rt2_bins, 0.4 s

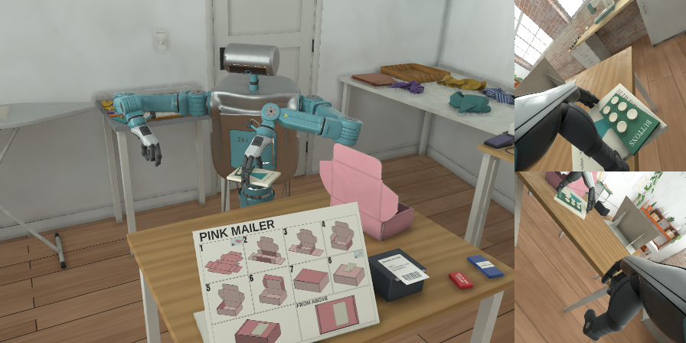R 498 -328 140, 1 0 -100, 70 71 0, 38, tips 16 10 114, 15 82 114, 6 44 74. L 516 44 127, 2 -1 -100, -95 32 -2, 96, tips 16 18 121, 21 -107 123, 4 -108 124. Base. Camera 1998 234 801, -91 -11 -41, -12 99 1

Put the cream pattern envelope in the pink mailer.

0 128 128 128 128 128 128 155 128 128 128 128 128 128 128 128 128 128 128 128 128 128 128 0 128 128 128 128 128 128 128 128 128 84 223 106
